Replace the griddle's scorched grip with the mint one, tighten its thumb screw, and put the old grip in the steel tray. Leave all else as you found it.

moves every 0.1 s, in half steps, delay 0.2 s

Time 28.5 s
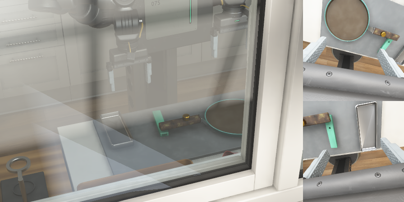C532 R478702602500600500406500466110e418628615 L559681611500600500406500466110e576599679

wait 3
Re500496496 Le502492496
R500502500e500492494 L500502500e504488492
Re500490492 Le506484490
Re500490492 Le508484490
Re500488490 Le508480490
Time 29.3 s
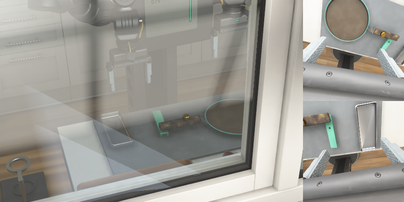C532 R478702602500600500406500465110e418627615 L559681611500600500406500466110e576597679

Re500486488 Le508476488
Re500484488 Le508474486
Re500482488 Le508474484
Re502482488 Le508474484
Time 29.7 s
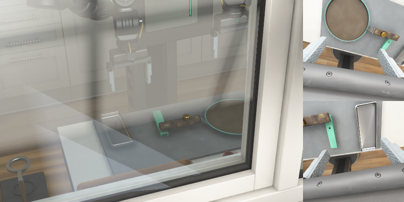C532 R478702602500600500406500466110e418625613 L559681611500600500406500465110e578594677

Re502484488 Le508474484
Re502484488 Le508474482
Re502482488 Le506474482
Re502482488 Le506474482
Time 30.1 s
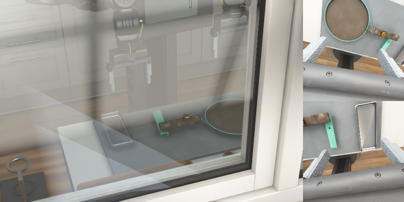C532 R478702602500600500406500466110e419621611 L559681611500600500406500466110e579588673

Re504484488 Le506474482
Re504484488 Le506476482
Re504482490 Le504476482
Re504482490 Le504476482
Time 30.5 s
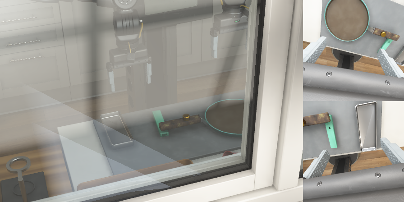C532 R478702602500600500406500466110e420618608 L559681611500600500406500466110e580583670

Re504484490 Le504478482
Re504484490 Le504478482
R500498500e504484492 Le502480484
Re504488494 L500498500e502484486
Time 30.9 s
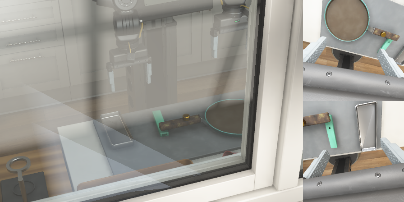C532 R478702602500600500406500466110e420614606 L559681611500600500406500465110e581579666

Re502492496 Le502488490
hold
Re500494498 L500498502e500494496
R500498502
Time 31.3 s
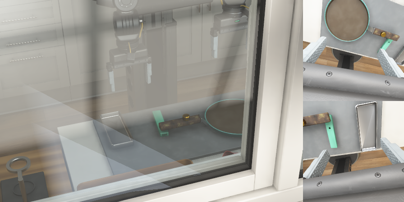C532 R478702602500600500406500465110e421612604 L559681611500600500406500465110e582575663

hold
hold
R500498500
hold
hold
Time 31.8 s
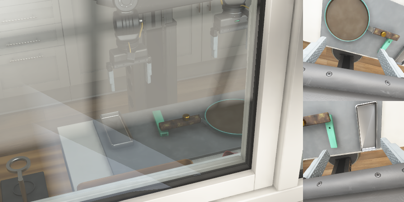C532 R478702602500600500406500465110e421611604 L559681611500600500406500466110e582575662

R502498500
R504500500 L498500500 B500500497
R508500498500498500500 L496500498 B500500494
R508500498 L490500496500502500500 B500500490
R510498498500498500500 L486498494500504500500 B500500487
R514500498500496500500 L484498494500504500500 B500500483
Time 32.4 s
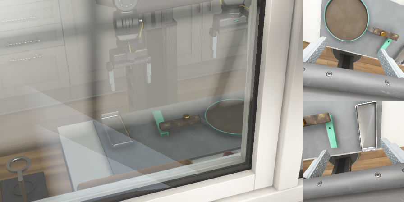C532 R478702602500600500406500466110e421611605 L558681611500600500406500466110e581575661

R520500495500494500500 L486500494500504500500 B500500481
R526500495500494500500 L488500497 B500500479
R532498492500494500500 L492500496500502500500 B500500478
R537498491500492500500 L494500498 B500500478
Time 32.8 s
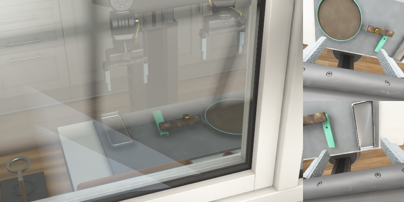C532 R474702603500600500405500468110e418611608 L549681607500600500404500473110e575575657

R539498492500492500500 L496500500 B500500478
R539500492500492500500 B500500479
R539500491500492500500 B500500479
R539500491500490500500 L504498499 B500500481
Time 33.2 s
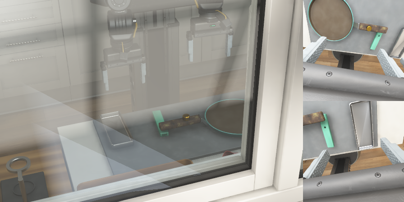C532 R473702603500600500405500469110e418611611 L539681604500600500402500480110e569576653

R537500492500492500500 L506498501 B500500483
R533500492498492498500 L509500503500498500500 B500500486
R531498494498494498500 L511500504 B500500489
R527498495500494500500 L513500504500496500500 B500500494
